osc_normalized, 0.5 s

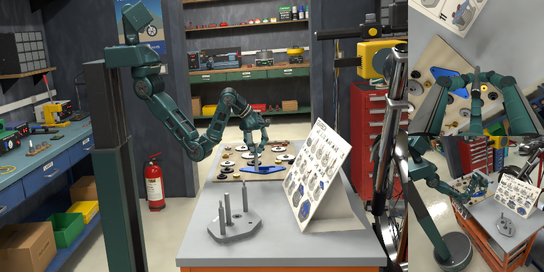R 519 -110 140, 10 0 -100, -96 -25 -10, 9, tips 0 -11 151, 12 7 151, -12 7 151. Base. Camera 605 -1796 633, -16 96 -24, 99 15 -9

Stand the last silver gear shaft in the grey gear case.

[-0.218, -0.732, 0.064, -0.017, 0.009, -0.347, 0.85, 0.000, 0.000, 0.000, 0.000, 0.000, 0.000, 0.000, 0.000, 0.000, 0.000, 0.000, 0.000]
